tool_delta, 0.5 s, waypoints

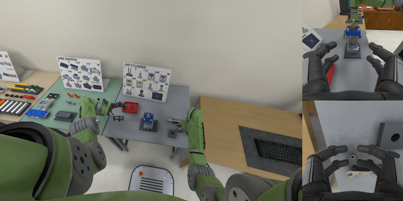R 255 824 309, -1 100 0, -99 -1 15, 18, tips 19 -17 131, 18 17 131, -18 17 130, -18 -17 130. L -193 683 387, 96 26 -14, -14 0 -99, 72, tips 18 44 147, 18 -44 147, -18 -43 147, -18 44 146. Base. Camera 843, 0 81 59, 100 0 0

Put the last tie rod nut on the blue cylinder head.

R499499518501500499499t500500500i500500500m500500500r500500500 L500500500500500500499t500500500i500500500m500500500r500500501 B500500500
